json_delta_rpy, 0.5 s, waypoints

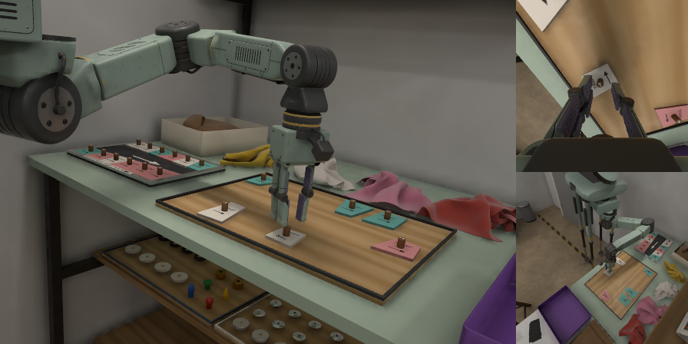R 588 -225 59, 0 0 -100, 98 -21 0, 32. Base. Camera 97 -746 319, 60 76 -26, 80 -59 9

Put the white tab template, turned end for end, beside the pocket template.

{"arm": {"position": {"x": -3.6, "y": 0.3, "z": -20.4}, "rotation": {"roll": 0.0, "pitch": 0.0, "yaw": 0.1}, "grip": 0.06}}
